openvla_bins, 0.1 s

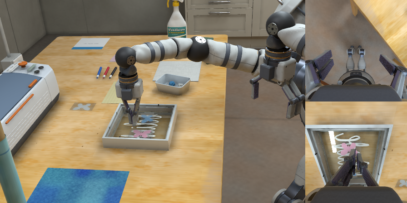R -68 61 1355, 7 87 48, -98 -3 20, 3. L 330 14 1071, 7 87 49, -57 -36 74, 120. Camera 773, -8 -87 -48

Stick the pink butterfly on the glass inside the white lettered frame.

132 111 124 128 128 128 91 128 128 128 128 128 128 255
